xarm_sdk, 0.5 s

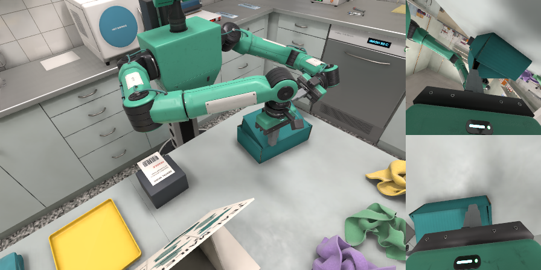R 658 -30 87, 0 1 -100, -8 -100 -1, 0. L 554 177 100, -3 -100 -8, 94 0 -34, 0. Camera 997 -460 625, -64 35 -68, 55 83 -10
right.set_servo_cartesian([658.2, -29.7, 87.0, -179.5, 0.0, -4.8])
right.set_gripper_position(0)
left.set_servo_cartesian([553.8, 177.4, 100.1, -103.1, 69.5, 166.2])
left.set_gripper_position(0)

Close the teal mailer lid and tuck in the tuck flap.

right.set_servo_cartesian([658.5, -30.4, 78.4, -179.7, 0.0, -4.7])
right.set_gripper_position(1)
left.set_servo_cartesian([562.1, 179.1, 127.6, -127.7, 55.3, 154.6])
